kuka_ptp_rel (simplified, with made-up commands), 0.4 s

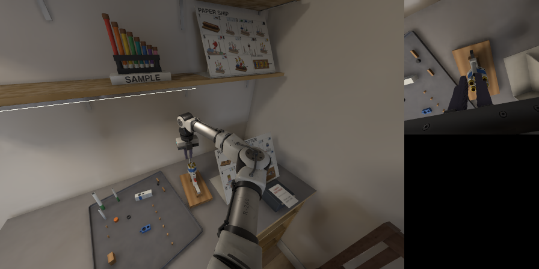R joints 31 96 -89 76 95 -92 -154, 845 76 198, 1 -1 -100, 33 -94 1, 14. Torso joints 683. Base. Head 0 31. Camera 260 0 698, 85 0 -52, 0 -100 0

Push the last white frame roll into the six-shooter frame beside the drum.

PTP_REL {A1 -2.88, A2 0.57, A3 -0.50, A4 8.38, A5 0.79, A6 1.08, A7 32.21}
GRIP(25.4)
SET_torso({t1 0.9})
